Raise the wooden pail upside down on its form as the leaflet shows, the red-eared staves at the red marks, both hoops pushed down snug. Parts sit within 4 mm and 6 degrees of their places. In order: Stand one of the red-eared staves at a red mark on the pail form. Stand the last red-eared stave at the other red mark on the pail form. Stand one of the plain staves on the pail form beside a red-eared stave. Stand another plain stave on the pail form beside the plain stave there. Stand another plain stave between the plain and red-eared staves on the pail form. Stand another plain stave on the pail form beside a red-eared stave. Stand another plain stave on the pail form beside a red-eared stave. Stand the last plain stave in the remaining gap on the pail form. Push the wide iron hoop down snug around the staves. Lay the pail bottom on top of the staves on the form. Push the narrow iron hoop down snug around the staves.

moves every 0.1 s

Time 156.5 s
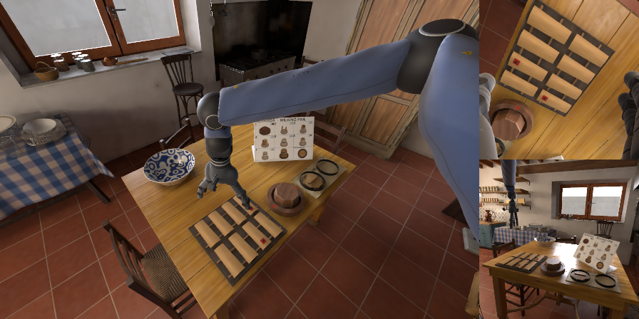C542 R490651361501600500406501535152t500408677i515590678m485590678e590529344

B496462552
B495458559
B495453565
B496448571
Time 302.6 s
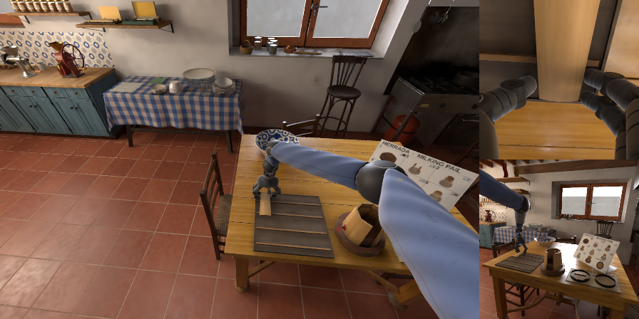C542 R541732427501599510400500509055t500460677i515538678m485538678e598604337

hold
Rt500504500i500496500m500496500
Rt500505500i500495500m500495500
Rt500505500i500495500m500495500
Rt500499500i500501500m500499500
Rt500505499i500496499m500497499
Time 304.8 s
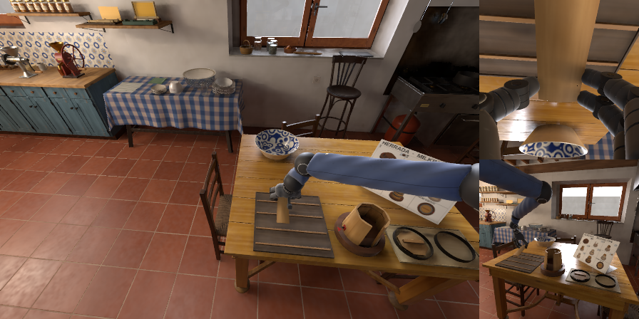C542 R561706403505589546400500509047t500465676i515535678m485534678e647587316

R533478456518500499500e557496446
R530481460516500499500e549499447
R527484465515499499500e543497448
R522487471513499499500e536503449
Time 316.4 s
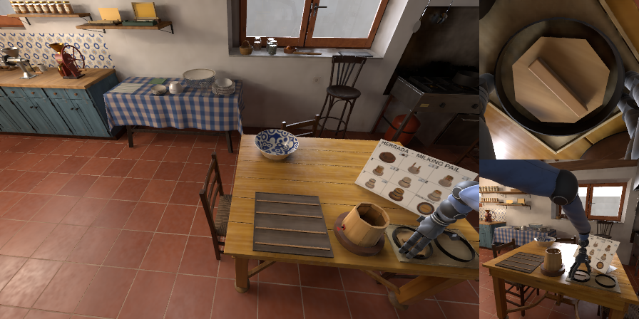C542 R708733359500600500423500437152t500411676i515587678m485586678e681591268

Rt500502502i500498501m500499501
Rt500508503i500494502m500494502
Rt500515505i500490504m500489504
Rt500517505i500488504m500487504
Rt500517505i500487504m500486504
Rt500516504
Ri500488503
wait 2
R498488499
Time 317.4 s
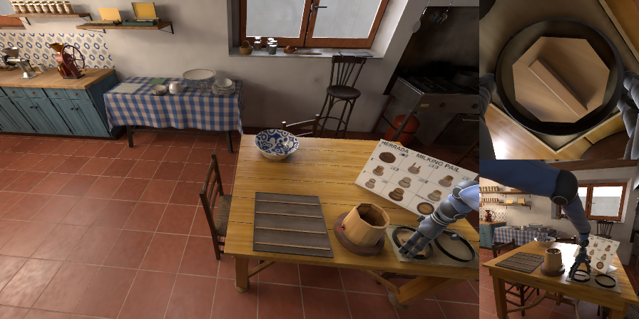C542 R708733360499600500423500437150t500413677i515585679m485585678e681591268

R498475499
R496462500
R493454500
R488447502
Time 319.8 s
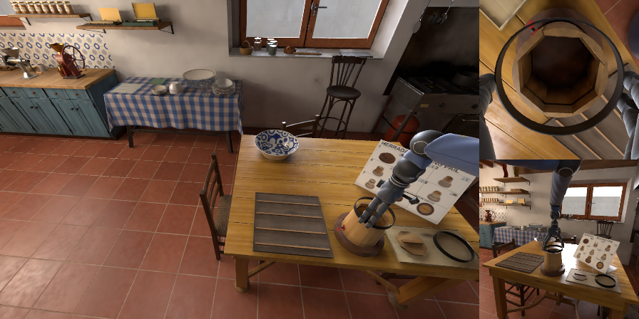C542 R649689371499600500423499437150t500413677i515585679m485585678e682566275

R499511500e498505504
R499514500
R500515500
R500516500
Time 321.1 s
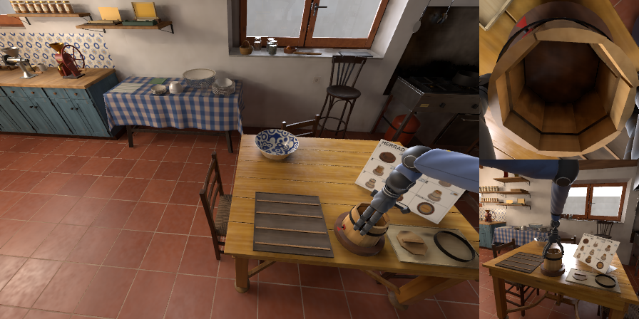C542 R650703372498600500423499437150t500413677i515586678m485586678e681572277

Rt500499500i500500501m500500501
Rt500498500i500501500m500501500
Rt500498500i500502500m500502500
Rt500497500i500503500m500503500
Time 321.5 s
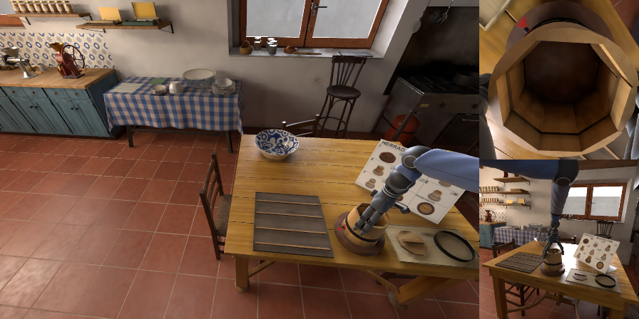C542 R650703372498600500423499437152t500411677i515589678m485589678e681573277

Rt500493498i500507498m500506498
Ri500506498m500506498
Rt500496498i500505498m500505498
Ri500503498m500502499
Ri500500499
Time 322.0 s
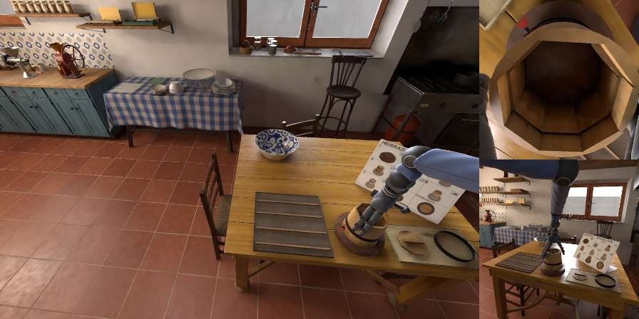C542 R650704372499600500423499437152t500404675i515597675m485596676e680573277

Ri500498500m500499500
Ri500498501
R501499496503501502500
R504499492508502507500
R507499488513504512500
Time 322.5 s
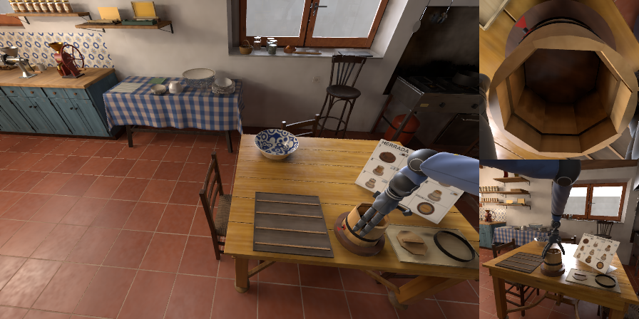C542 R651704370494600506422499438152t500404674i515595676m485595676e684573270

R508500485516504514500
R508501486517504516500e521511433
R506503489518504516500
R503507494519502516500
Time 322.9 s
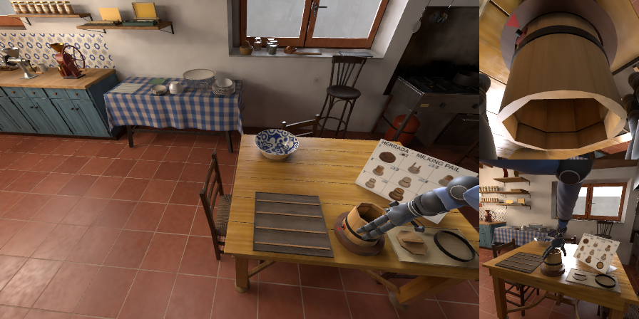C542 R653705367474592529418496442152t500404674i515594676m485595676e692578244

R500511498519501516500
R498513500519500515500
R498513501518500514500
R499511501516501513500t500503501i500498500
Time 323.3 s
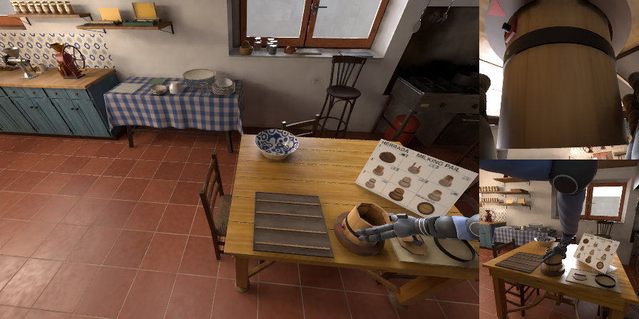C542 R652710368456574551420493441152t500404674i515594676m485595676e693587229

R498510500514501511500t500508503i500495502m500496502
R498507499512500508500t500502501i500499500m500499500
R498505499509500506500t500507503i500494503m500494503
R499503499506501504500t500498500i500500501m500499501
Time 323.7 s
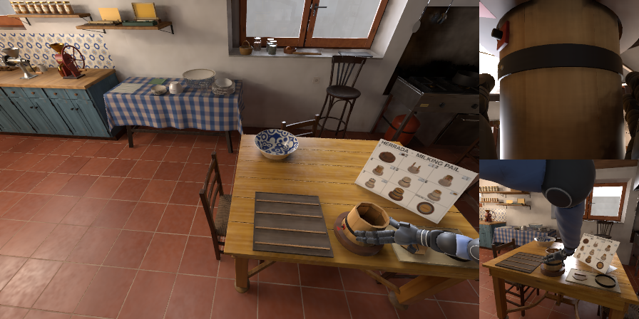C542 R652713368447559562421492440152t500409677i515591677m485592677e692595225

hold
R499499499
hold
hold
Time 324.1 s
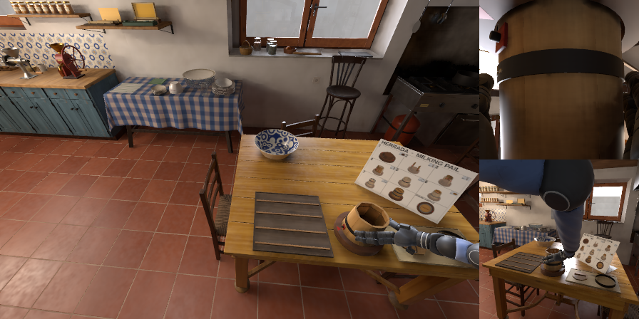C542 R652714368447556564420492440152t500407676i515591678m485592677e692596224

Rt500509500i500491500m500491501
Rt500513500i500487500m500487501
Rm500489500
Rt500498501i500500501m500501500
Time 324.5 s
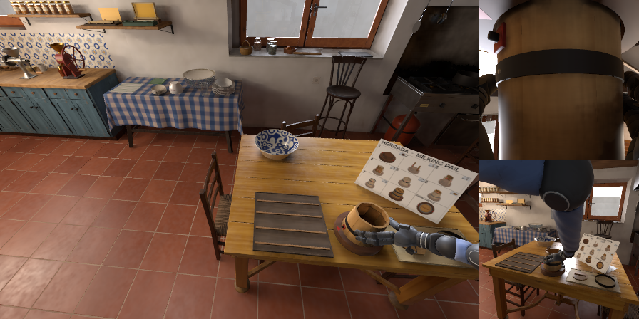C542 R651714368447556564420492440147t500414675i515585677m485584677e692596224

Rt500503504i500498504m500499503
Rt500507505i500494505m500495504
Ri500493503
R498500500t500507502i500492502m500492502
hold
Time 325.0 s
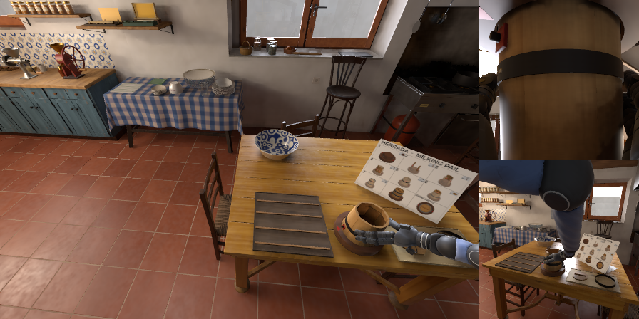C542 R652714368447556564420492440147t500415679i515585679m485584679e692596224

R499501500
R499502500t500508502m500494502
hold
hold
R499498499
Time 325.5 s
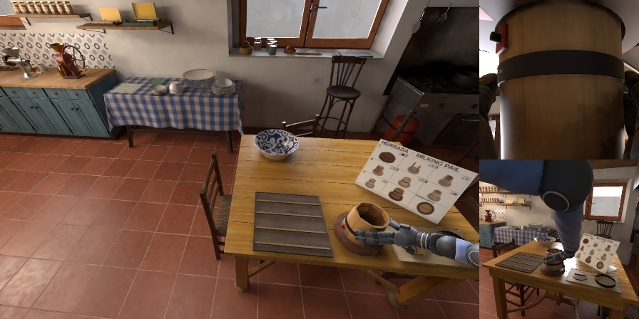C542 R652714368447556564420492440147t500416679i515586679m485585679e692596224

hold
R499499500
hold
R499498499
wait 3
Rt500506502
Rt500503501i500496501m500497501
Rt500499500i500501500m500501500
Rt500499500i500502500m500502500
Rt500497500i500503500m500503500
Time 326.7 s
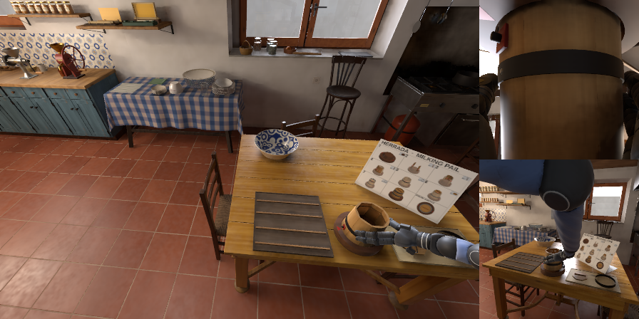C542 R652714368447556564420492440152t500413678i515588679m485588679e692596223

Rt500497500i500503500m500503500
hold
Rm500501500
hold
R505497492
R515496479t500498499i500499500m500499500
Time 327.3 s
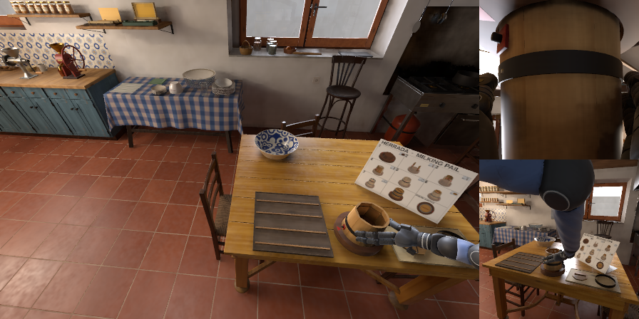C542 R653714367447556564420492440152t500411678i515591678m485590679e692596222

R523494470t500506498i500491499m500491499
R526492467500499500500t500509498i500488499m500489499
R530491470498496497500t500509499i500490499m500490499
R533492477496492492500t500508499i500489499m500489499
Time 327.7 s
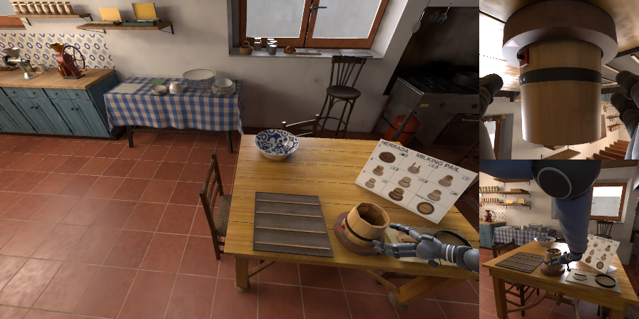C542 R665711354447558562421493439137t500419677i515579678m485579678e694590212

R534496488494489487500t500507500i500488500m500488500
R533498499492485483500t500507500i500488500m500488500e501489529
R530499506491483481500t500507500i500487500m500487500
R527499510490483481500t500507500i500487500m500488500
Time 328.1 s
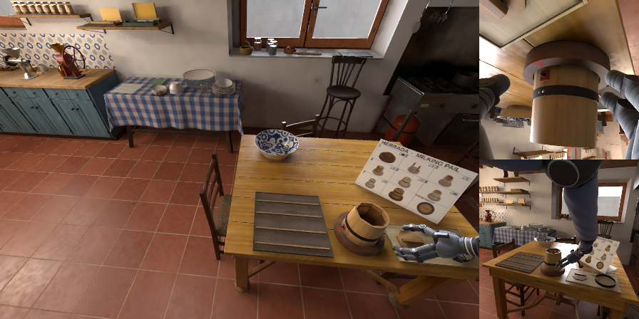C542 R680712351451575545435504424114t500428677i515564678m485564678e695584221

R525499511489483480500t500507500i500487500m500488500
R525499512490483479500t500508500i500487500m500487500
R525500511490483480500t500509500i500488500m500488500
R525500511489483480500t500510500i500488500m500488500
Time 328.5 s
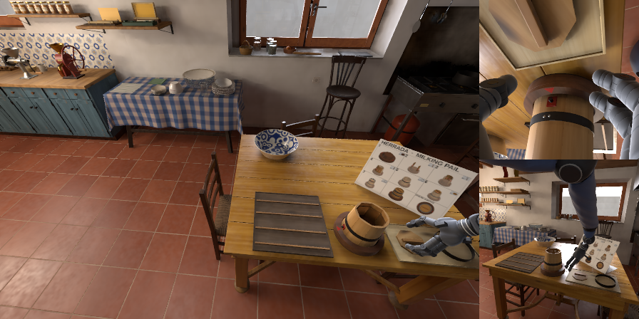C542 R693713354466591523458508410089t500438677i515549678m485549678e693577241

R524500511490483479500t500510500i500488500m500488500
R524500511490483479500t500510500i500488500m500488500
R522500510491485481500t500510500i500488500m500488500
R518499509493488484500t500512500i500488500m500488500
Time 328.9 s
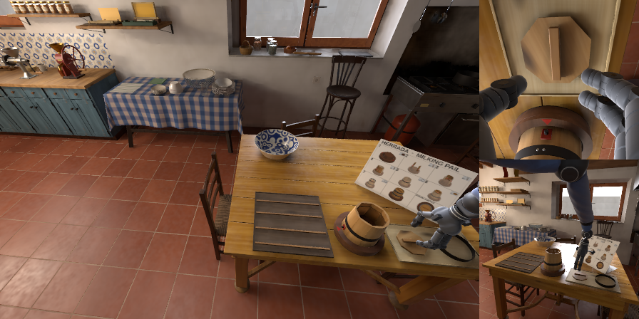C542 R705714358490599505483503401062t500450677i515535678m485535678e687572261

R511499505495492489500t500512500i500490500m500489500
R503498502497497494500t500512500i500495500m500495500
Rt500512500i500497500m500496500
Rt500513500
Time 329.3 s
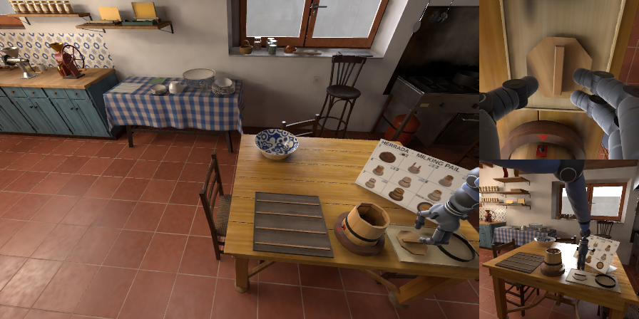C542 R709715359499600500490500400039t500464677i515526678m485526678e685571267

Rt500502499i500497500m500497500
Rt500504498i500495499m500495499
Rt500502500i500499500m500499500
Rt500507499i500498499m500498499
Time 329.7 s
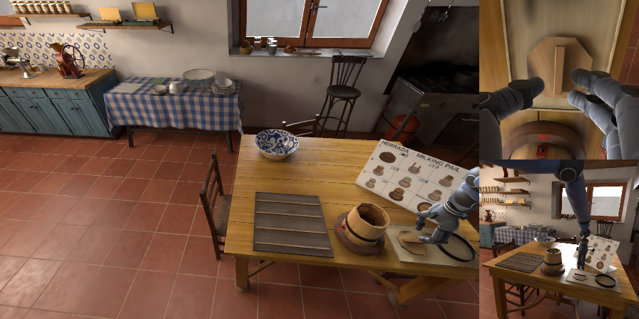C542 R709715359500600500490500400028t500471676i515522677m485522678e685571268

Rt500509499i500497499m500496499
Rt500499500i500501500m500502500
Rt500498501i500503501m500503501
Rm500504501
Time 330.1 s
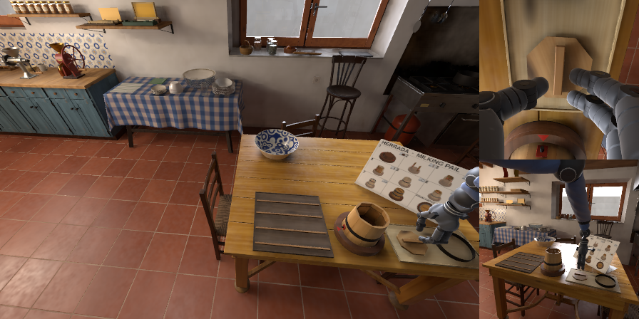C542 R709715359500600500490500400025t500474676i515522677m485522677e685571268

R498500500
R498508500500499500500
R498516500
R497520500
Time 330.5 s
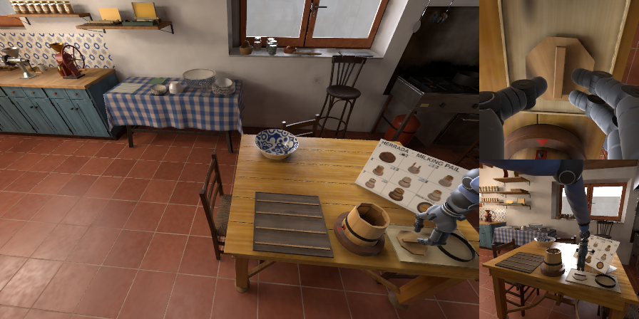C542 R709719359500600500491500400028t500474676i515524678m485524678e684573269

R497519500
R498517499e493514511
R498516498e493512510
R499511500
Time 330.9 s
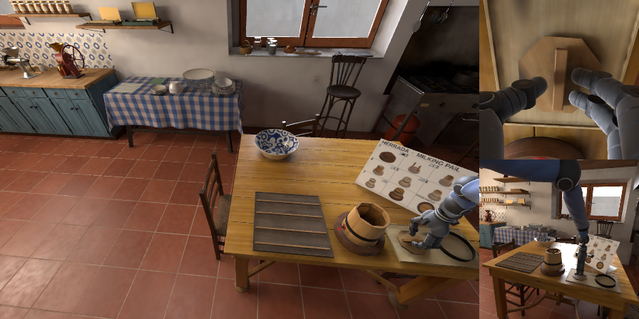C542 R708728359499600500491499400028t500474676i515524678m485524678e682578272

R499507499
R498503499
hold
Rt500504500i500496500m500495500
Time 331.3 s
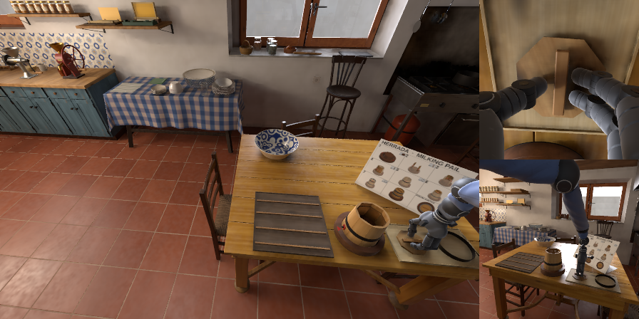C542 R708729360500600500491500400028t500474676i515524678m485524678e682579273

hold
Rt500505500i500496500
Rt500505500i500496500m500495500
Ri500496500m500500501
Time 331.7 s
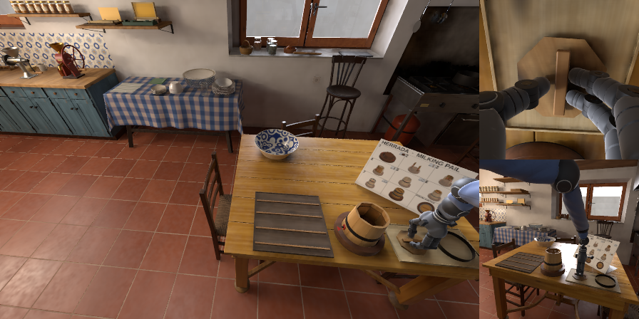C542 R708729360500600500491500400020t500478676i515521678m485520678e682579273

Rt500505500i500496500
Rt500505500i500501500m500501500
Rt500505500i500501500
R499501499500499500500t500505500
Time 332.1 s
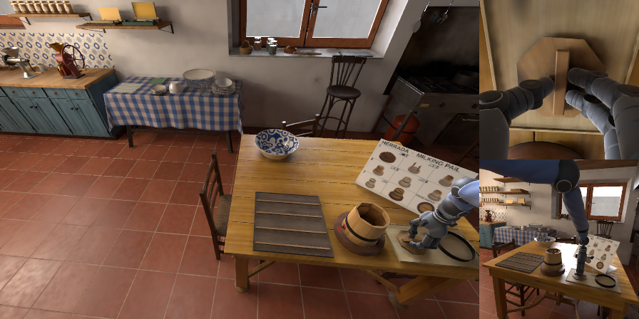C542 R708729360500600500491500400015t500483677i515520678m485520678e682579273

Rt500505500
Rt500501500m500499500
Rt500507497i500492498m500492498
Rt500515493i500486495m500486495
Rt500520490i500483493m500483493
Ri500484494m500484494
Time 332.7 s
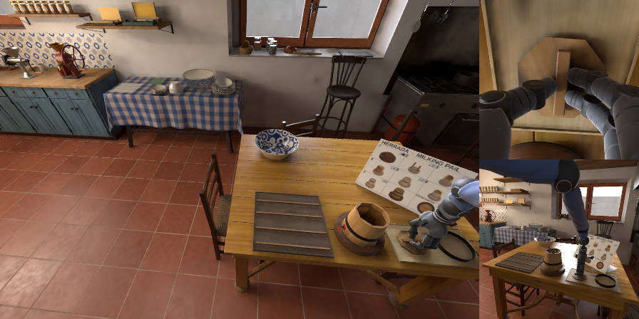C542 R708730360500600500492500400010t500486676i515519677m485519678e682579273

Ri500484494m500484494
Rt500519491
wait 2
R498493498
R498482498
R496469500
R491458501
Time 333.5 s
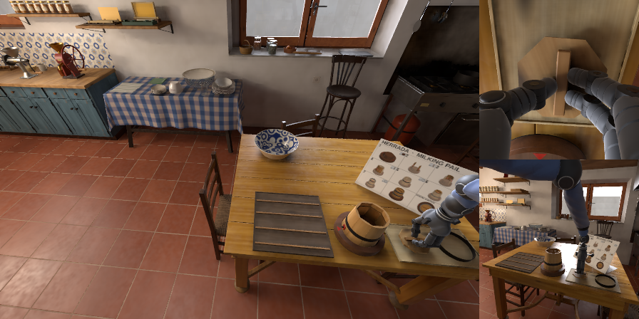C542 R707723359500600500492500400010t500486676i515519677m485519678e683575270

R484451503
R479447505
R476446506
R476446506e501475499
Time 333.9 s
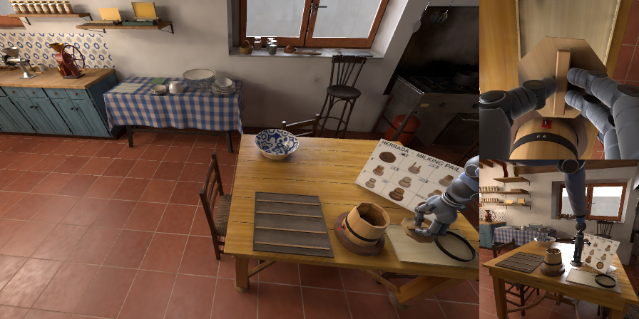C542 R700701362500600501492501400010t500486676i515519677m485519678e687563265

R472450507e500477502
R466455509499501501500e498481505
R460467511e496487510
R454483512e492495518
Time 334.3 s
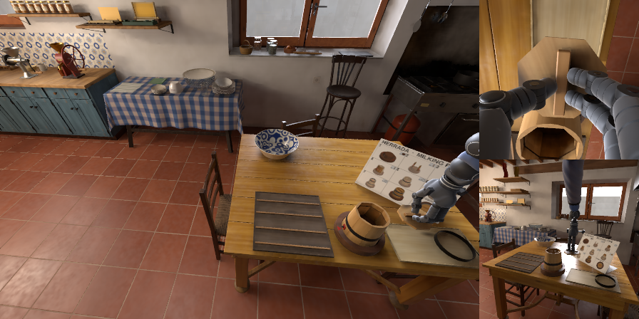C542 R686682366500600501491501400010t500486676i515519677m485519678e687553264

R457495510499500500500
R467499508
R481498504
R491498501
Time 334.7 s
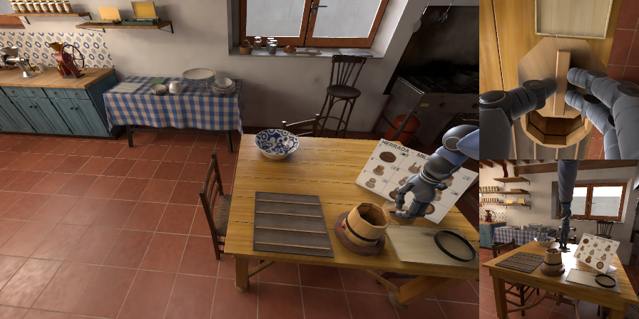C542 R672681369500600500491500400010t500486676i515519677m485519678e685552269

hold
hold
R496499499
R483500501
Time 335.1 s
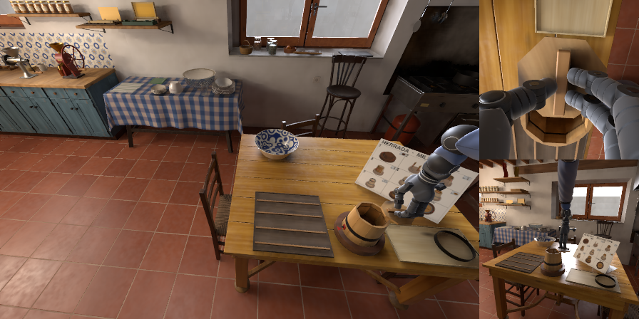C542 R671682369500600500491500400010t500486676i515519677m485519678e685553270

R470500503
R464501504
R466501503
R471501502500499500500
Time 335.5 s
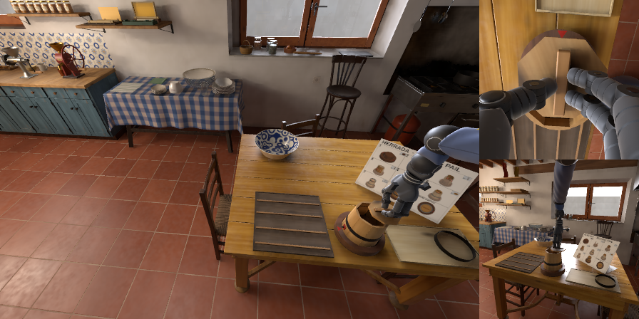C542 R658683371500600500491500400010t500486676i515519677m485519678e683554274

R477501502e494501511
R482502501
R487501501
R493500500
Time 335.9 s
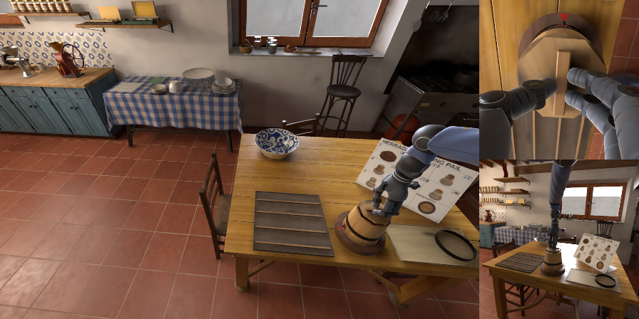C542 R650683372500600500492500400010t500486676i515519677m485519678e681553277

hold
hold
R498498498493500501500
R497498497488500501500
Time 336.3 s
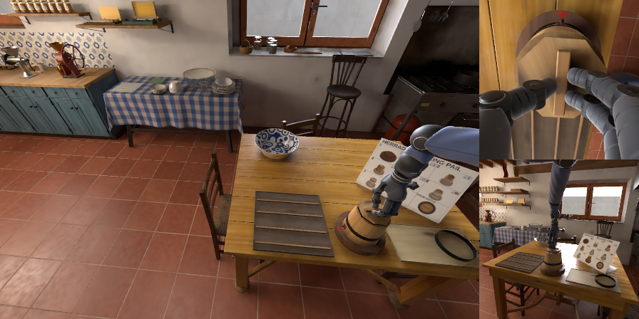C542 R649683372499600496492496400010t500486676i515519677m485519678e679553281

R497500499492500500500
R498502500497500500500
R499501502
R499499505
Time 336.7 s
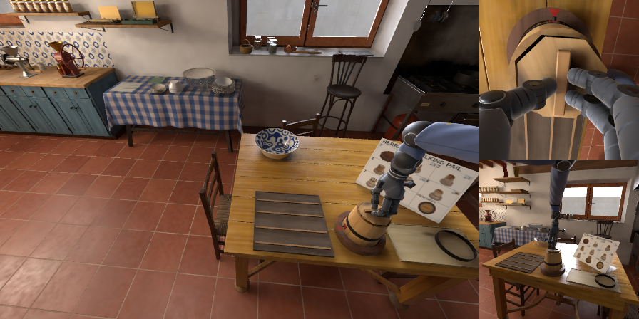C542 R649684371499599489492488401010t500486676i515519677m485519678e676554285

R498499505
R498500503
R499500501501500500500
R500500500502500500500
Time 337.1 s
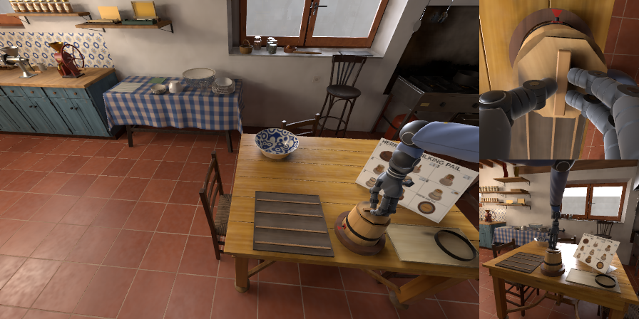C542 R650685373499599489492489401010t500486676i515519677m485519678e676554287

R500500500502500499500
R500499500502500499500
R499500500503500500500
R497500499504500500500
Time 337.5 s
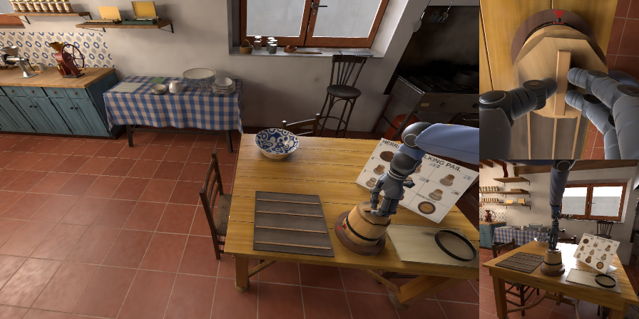C542 R650685373499600492492492401010t500487676i515519678m485519678e677555285

R497501498505500499500
R498501498505500499500
hold
R498499499
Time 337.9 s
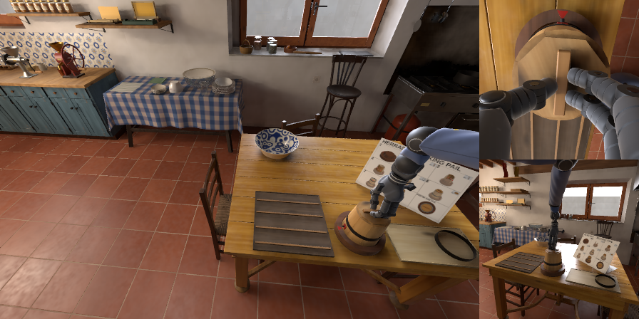C542 R649686372500600497492497400010t500487676i515519678m485519678e679555281

R498498500501500500500
R498498500
R498499499
R498500499501500500500
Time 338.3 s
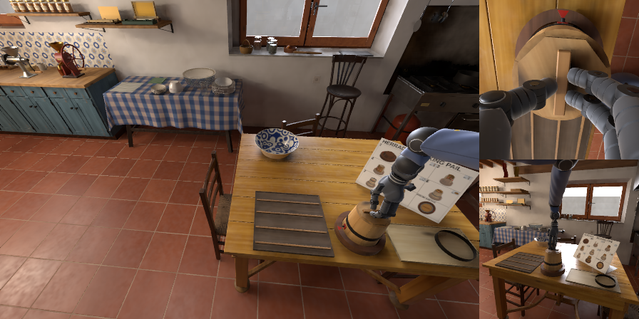C542 R649686372500600498491498400010t500486676i515519678m485519678e680555280

R499502498502500500500
R499503498
R499504499
R499503499
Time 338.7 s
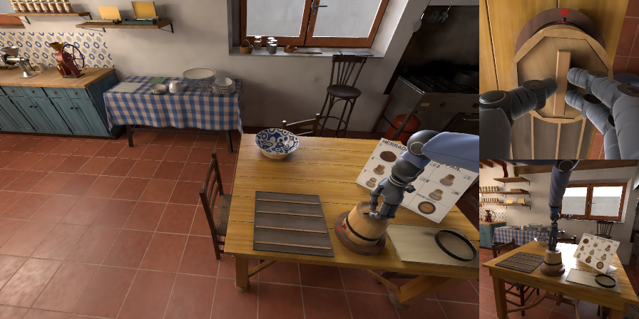C542 R649689372500600500492500400010t500486676i515519678m485519678e680557279

R499503499
R499502499
R498502499
R498501499
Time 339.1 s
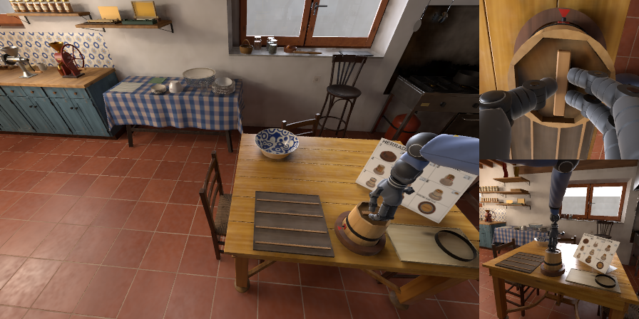C542 R649691372500600500491500400010t500486676i515519678m485519678e680558279

R498501500
hold
R499498499
R499498499
hold
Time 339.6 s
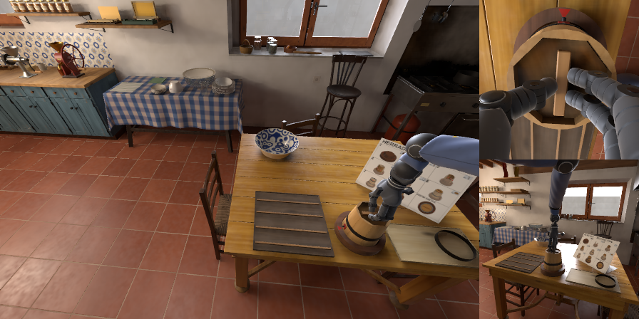C542 R649691372500600500492500400010t500486676i515519678m485519678e680558279

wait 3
Rt500516492i500485494m500485494
Rt500508497i500493498m500493498
Rt500499500i500501500m500501500
Rt500498500i500502500m500502500
Rt500497500i500503500m500503500
Rt500497500i500503500m500503500
hold
Rt500498500i500500499m500501500
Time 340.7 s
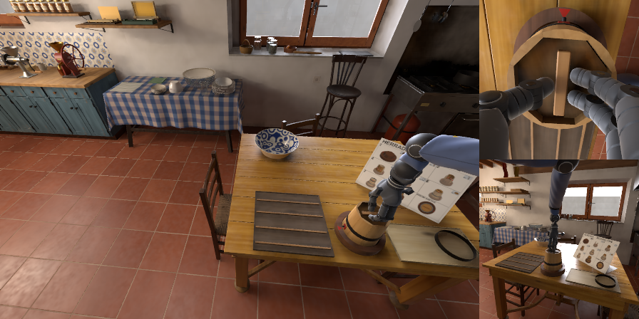C542 R649691372500600500492500400019t500482676i515523678m485523678e680558279

Ri500498500
R502486498500501500500
R508470497500503500500i500499500
R525471494500509500500t500487500i500509500m500509500
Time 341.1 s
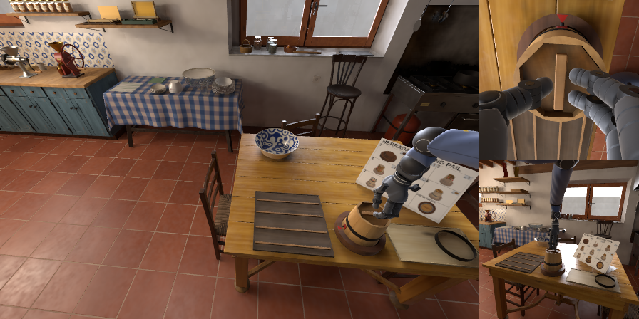C542 R653683371500600500488500401019t500481676i515522678m485523678e682555276

R545486490500515500500t500479500i500518500m500518500
R557497488500518500500t500472500i500525500m500525500e510503479
R558501488500519500500t500472500i500527500m500527500e508504483
R557501489500520499500t500472500i500528500m500528500e507506485
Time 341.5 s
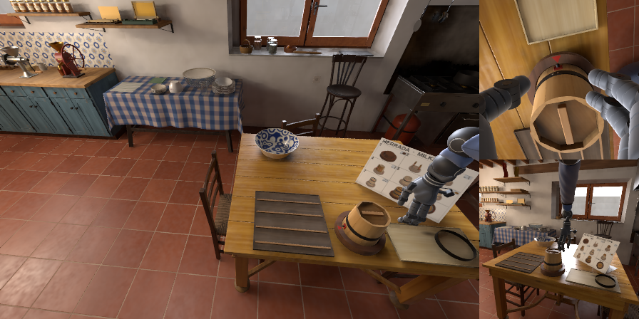C542 R677683367499600500461500408079t500448677i515550678m485551678e686556267

R557501489500520499500t500474500i500528500m500528500e506505488
R554511487500518499500t500474500i500523500m500522500
R551519489500517499500t500472499i500522500m500522500
R544534490500515499500t500484501i500514501m500514500
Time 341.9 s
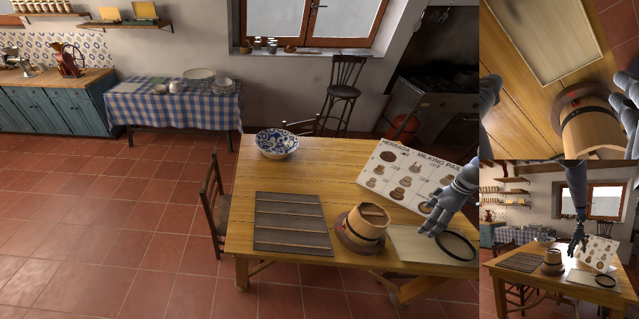C542 R702689362499600500437499423145t500414677i515581679m485582679e688559262

R536543492500512499500t500491500i500511500m500511499
R531546493500510499500i500506499
R528544494501509499500t500498499i500504499
R522536494501508498500
